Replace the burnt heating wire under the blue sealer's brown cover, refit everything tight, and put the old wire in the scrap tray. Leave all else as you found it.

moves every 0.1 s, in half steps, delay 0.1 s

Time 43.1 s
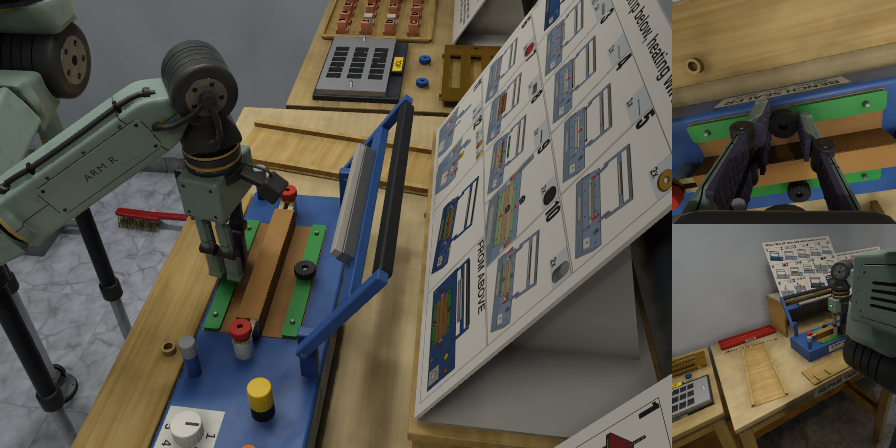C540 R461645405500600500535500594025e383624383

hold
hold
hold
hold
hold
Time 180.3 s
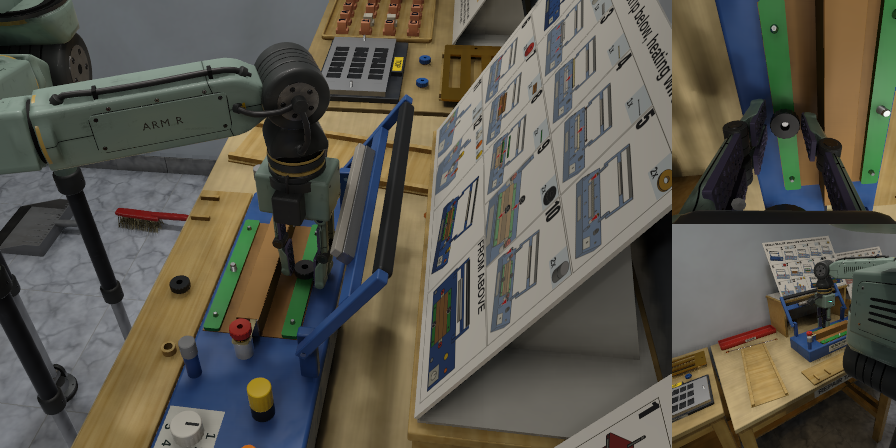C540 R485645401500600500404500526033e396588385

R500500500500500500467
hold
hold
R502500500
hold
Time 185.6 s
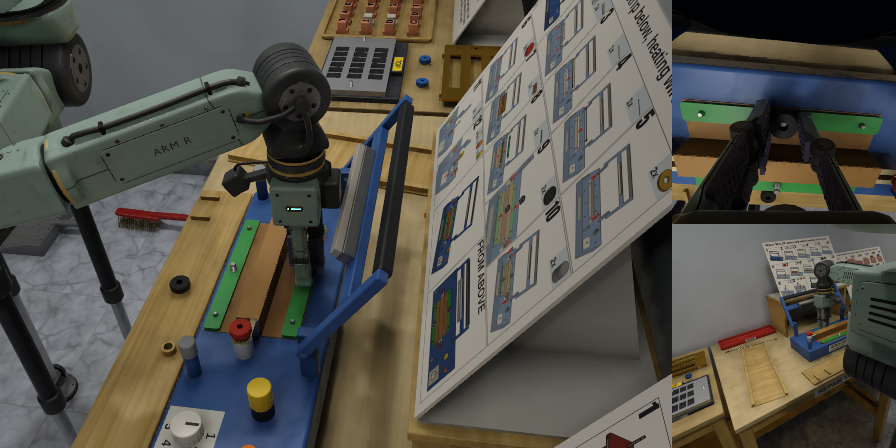C540 R485645401499600500500500400025e399603382

hold
hold
R500500500500500500500
hold
R500498500e498488502
hold
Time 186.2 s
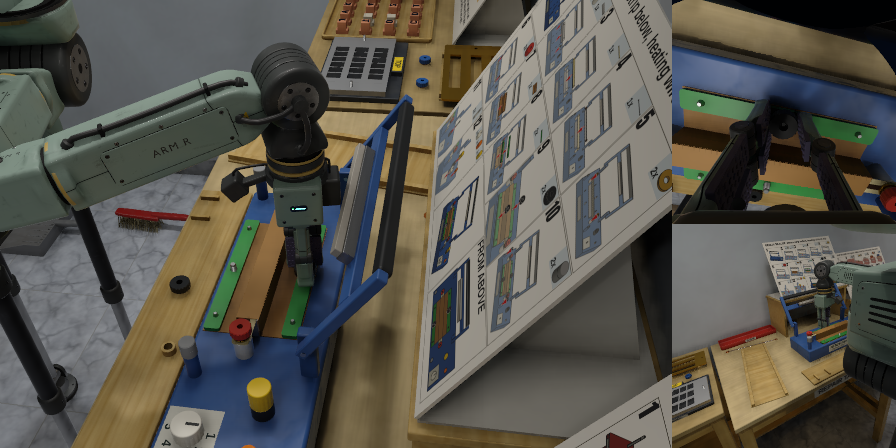C540 R485645401500600500507500400025e399604382

Re496482501
R500500500e500502500
hold
hold
hold
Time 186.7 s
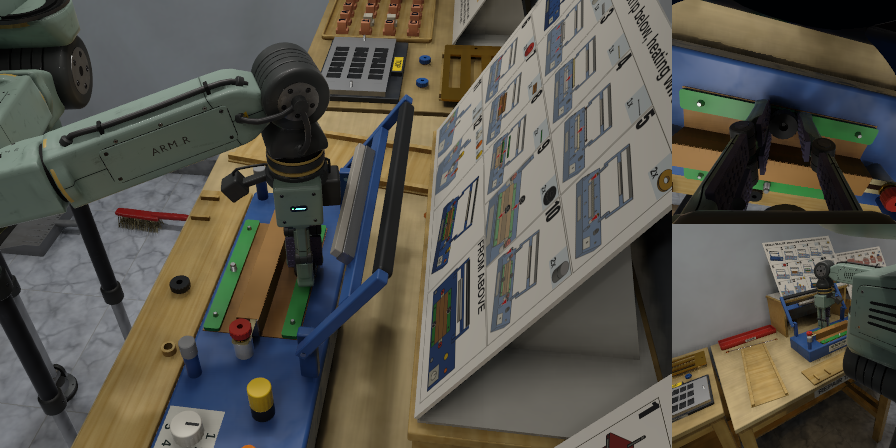C540 R485645401500600500507500400025e398603383

hold
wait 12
R500500500500500500514
hold
hold
hold
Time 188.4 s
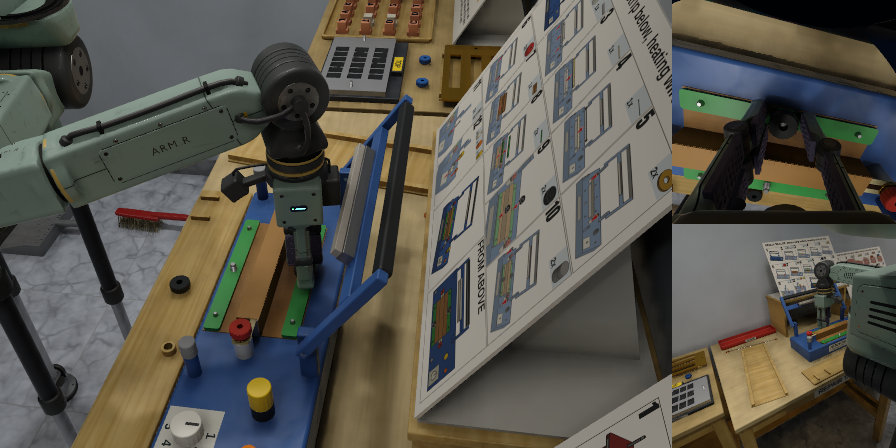C540 R485645401500600500507500400036e398603383

hold
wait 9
R500500500500530500494e493464505
R500500500500560500500e490452506
R498500498500576500500
R500500498500584500500e495482503
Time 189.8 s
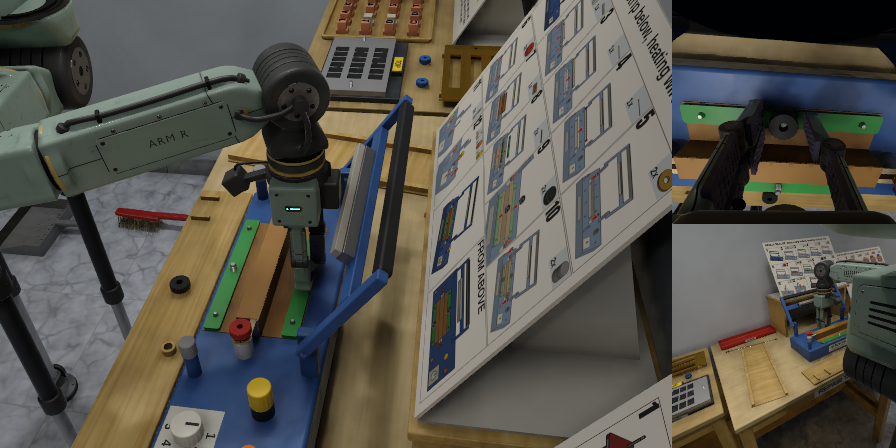C540 R485645401500600499485499401036e397597383

R500500498500588500500
R500498500500592500500e497480503
R500500500500596500500
R500500500500594500500e497478505
R500500502500592500500
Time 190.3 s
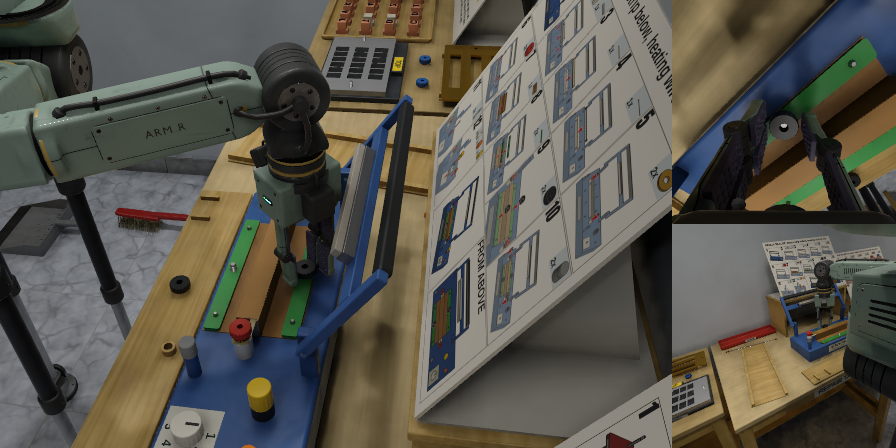C540 R485645401499600500416499446033e397592384

R500500500500586500500e498494502
R500500500500578498500
R500500500500568498500
R500500502500542500500
hold
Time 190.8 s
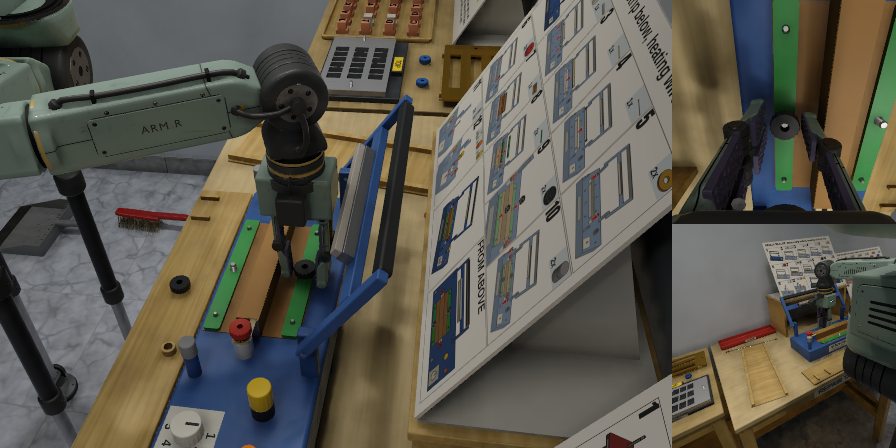C540 R485645401500600500402500521033e396589385

R500500500500502500500
hold
hold
R500500500500498500467
hold
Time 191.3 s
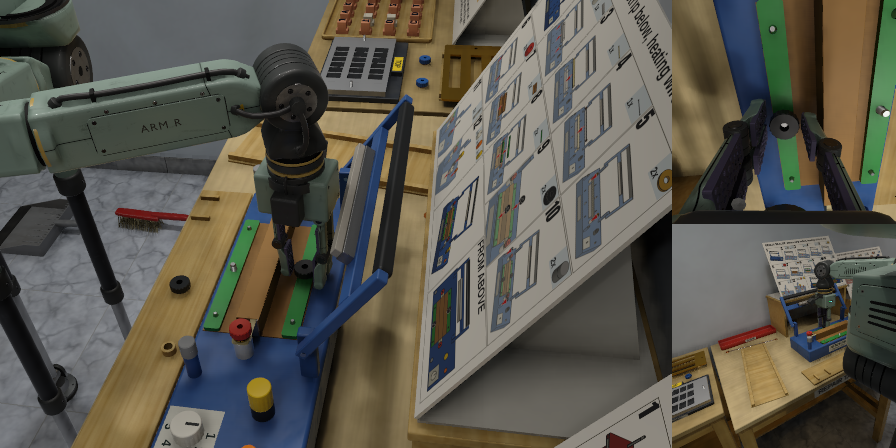C540 R485645401500600500404500526033e396589385

R500500500500500500500
hold
R502500500
hold
hold
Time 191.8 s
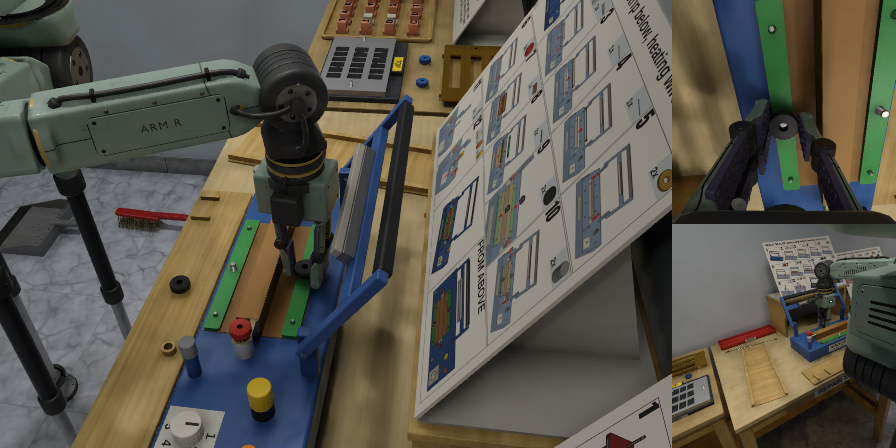C540 R484646401500600500403500526025e396589385

R500500500
hold
hold
hold
hold
hold
hold
hold
R500500500500500500500
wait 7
R500500500500494500500
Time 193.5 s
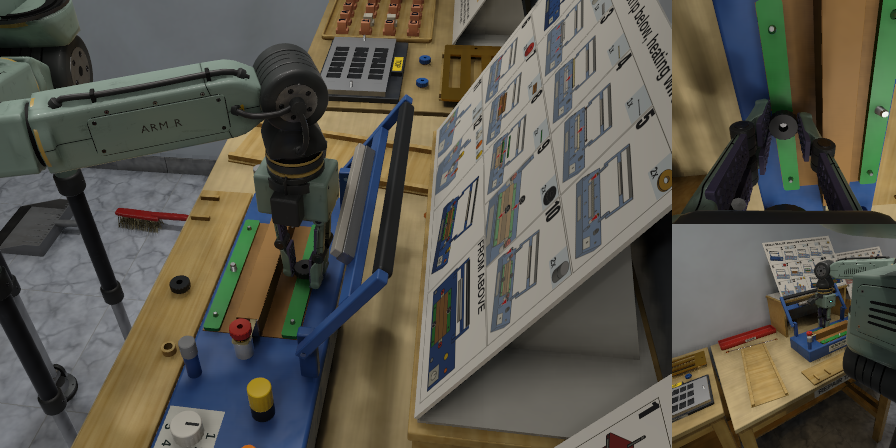C540 R484646401499600500403499526025e396589385

R500500500500480500500
R500500500500472500500
R500500500500470500500
R500500500500470500500
R500500500500470500500
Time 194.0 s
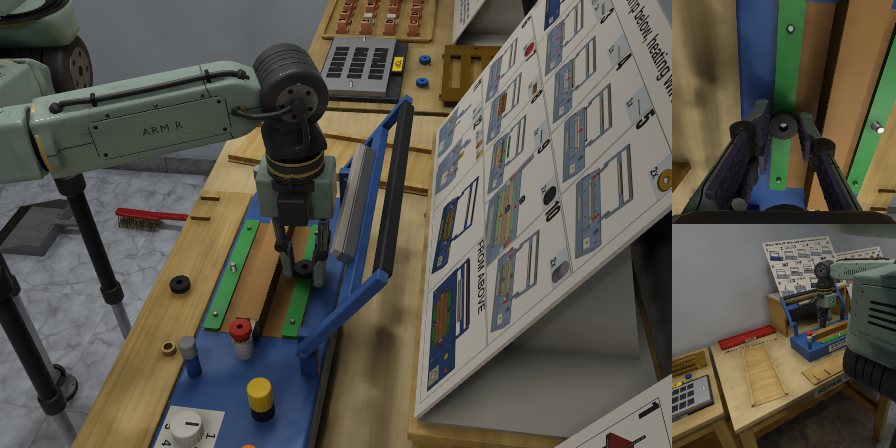C540 R484646401499600500400499505025e396591384

R500500500500470500500
R500500502500470500500
R500500502500470500500
R500500502500470500500
R500500500500468500500
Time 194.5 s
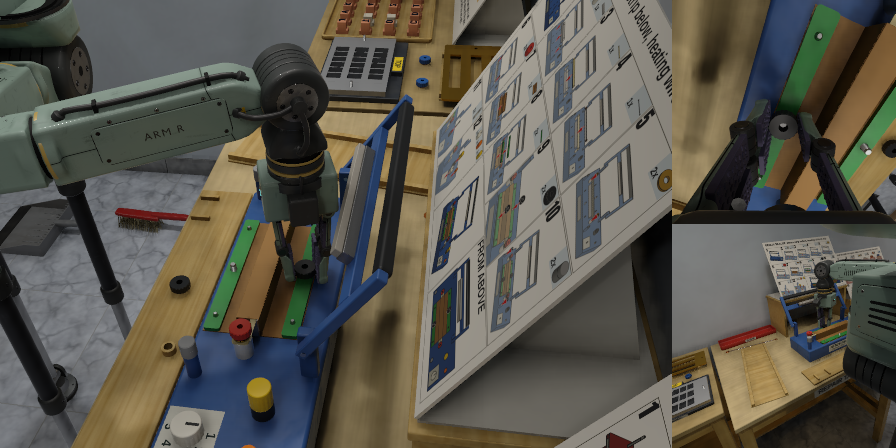C540 R484646401499600500403499477025e396594384

R500500500500468500500
R500500500500470500500
R500500500500470500500
R500500500500470500500
R500500500500470500500
